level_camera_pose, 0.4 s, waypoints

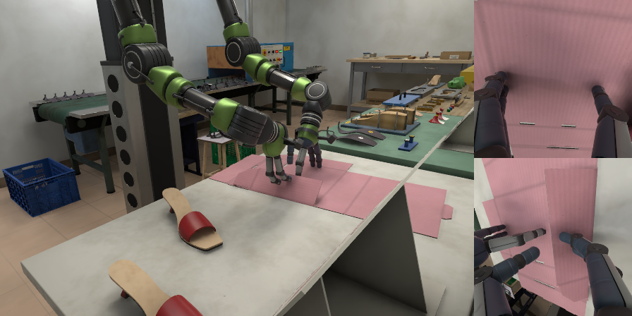R 128 349 848, 34 89 32, -51 45 -73, 38, tips 0 -27 129, 12 18 149, -12 38 146. L 207 397 952, 0 100 -1, -56 -1 -83, 126, tips 0 72 147, 12 -77 145, -12 -78 146. Base. Camera 1213, -1 34 94, 100 4 0
R532587462534589532449545427038t500500500i500500500m500500500 L552599488500600499444499417126t500500500i500500500m500500500 B500500500

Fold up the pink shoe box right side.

R532586461531589533450545426037i500498501 L551601488500600500443500418126t500505498i500508503m500506501 B500500501
